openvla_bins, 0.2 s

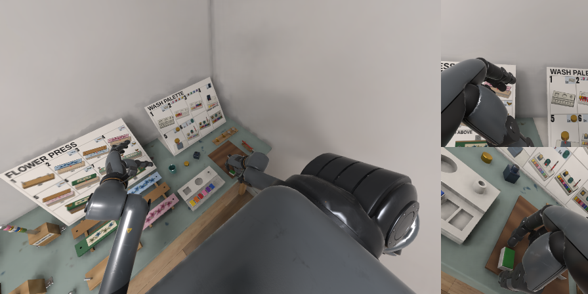R 66 126 798, -1 60 80, -66 -60 45, 23, tips 17 19 123, 26 73 125, 6 44 75, -13 40 66. L -305 27 560, 24 -18 95, 79 60 -8, 96, tips 17 13 122, 29 -106 123, 6 -107 125, -18 -107 121. Base. Camera 1534, 0 -61 -79

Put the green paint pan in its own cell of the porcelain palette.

128 128 128 128 128 128 45 128 132 128 128 124 128 128 128 128 128 128 128 128 128 128 128 128 128 255 128 128 128 128 128 128 128 128 128 128 128 128 128 128 128
